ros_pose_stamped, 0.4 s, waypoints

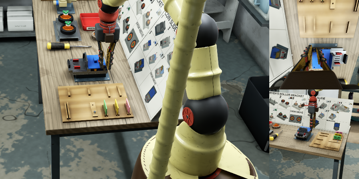R 670 -74 82, 0 0 -100, 29 96 0, 16. Base. Camera -655 734 1113, 65 -48 -60, -53 -84 10
pose: {position: {x: 0.6696, y: -0.0744, z: 0.0825}, orientation: {x: 0.147, y: 0.989, z: -0.001, w: 0.001}}
gripper: {position: 0.0164}
base: {forward: 0.0000, left: 0.0000, turn_left: 0.000}

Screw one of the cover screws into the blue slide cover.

pose: {position: {x: 0.6694, y: -0.0744, z: 0.0824}, orientation: {x: 0.148, y: 0.989, z: -0.001, w: 0.000}}
gripper: {position: 0.0064}
